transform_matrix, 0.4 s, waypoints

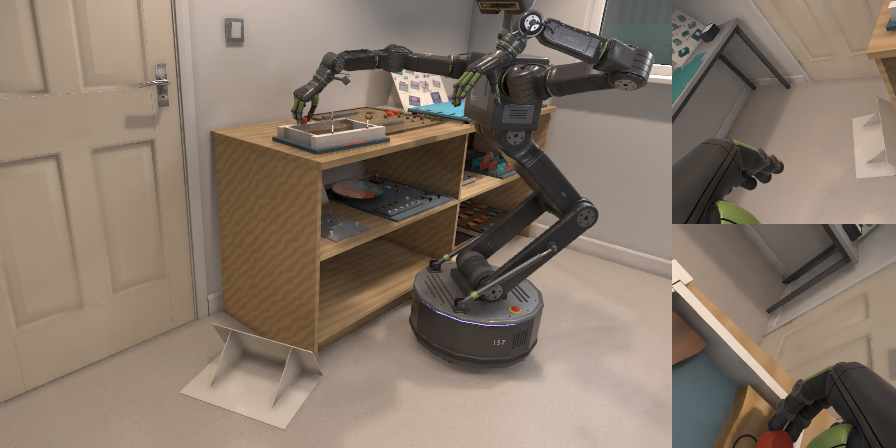R 706 -111 906, 13 -20 -97, 82 57 -1, 21, tips 15 30 124, 23 66 125, 6 66 125, -9 40 59, -20 38 54. L 283 432 1056, 0 0 -100, -100 0 0, 96, tips 15 12 123, 21 -106 124, 4 -106 125, -13 -107 122, -28 -104 102. Base. Camera 840 1793 1254, -13 -92 -37, -99 12 3
right matrix: -0.552 0.823 0.132 0.706 0.798 0.568 -0.201 -0.111 -0.240 -0.005 -0.971 0.906; gripper: 0.021; thumb: 0.015 0.030 0.124; index: 0.023 0.066 0.125; middle: 0.006 0.066 0.125; ring: -0.009 0.040 0.059; little: -0.020 0.038 0.054
left matrix: -0.001 -1.000 -0.002 0.283 -1.000 0.001 0.003 0.432 -0.003 0.002 -1.000 1.056; gripper: 0.096; thumb: 0.015 0.012 0.123; index: 0.021 -0.106 0.124; middle: 0.004 -0.106 0.125; ring: -0.013 -0.107 0.122; little: -0.028 -0.104 0.102
base: 0.000 0.000 0.000

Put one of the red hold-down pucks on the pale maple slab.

right matrix: -0.548 0.823 0.148 0.706 0.796 0.567 -0.210 -0.110 -0.257 0.003 -0.966 0.896; gripper: 0.006; thumb: 0.016 0.042 0.120; index: 0.023 0.060 0.124; middle: 0.006 0.060 0.123; ring: -0.010 0.040 0.059
left matrix: -0.001 -1.000 -0.002 0.284 -1.000 0.001 0.003 0.432 -0.003 0.002 -1.000 1.056
